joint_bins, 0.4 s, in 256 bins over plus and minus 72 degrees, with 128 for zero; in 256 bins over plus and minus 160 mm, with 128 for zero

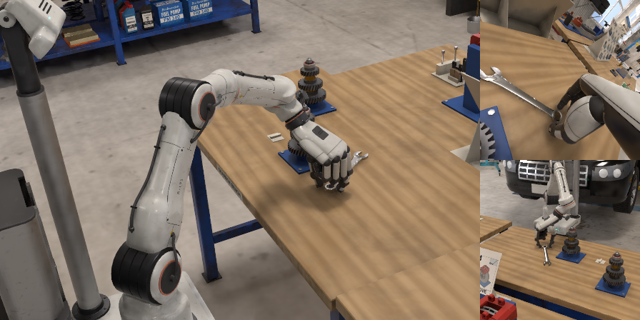R joints -35 31 85 -64 83 85, 643 250 22, 1 0 -100, 54 -84 0, 23, tips 21 35 177, 22 97 178, 9 61 105, -14 57 94, -30 56 85. Torso joints 380. Base. Camera -118 -1071 998, 31 81 -50, 91 -41 -10

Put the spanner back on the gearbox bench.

128 128 128 128 128 128 22 128 131 128 128 124 128 128 128 128 128 128 128 128 128 128 128 128 128 128
